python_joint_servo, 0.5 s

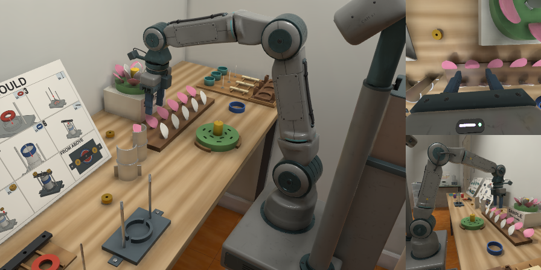R joints 4 11 11 96 -2 69 0, 526 50 90, 7 1 -100, 13 -99 0, 57. Torso joints 260. Camera -120 901 649, 41 -75 -52, -86 -51 6
arm.servo_j([0.065, 0.188, 0.198, 1.677, -0.038, 1.213, 0.006])
arm.gripper.move(0.057)
torso.move(0.260)

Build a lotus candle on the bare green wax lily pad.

arm.servo_j([0.049, 0.218, 0.191, 1.735, -0.049, 1.103, 0.078])
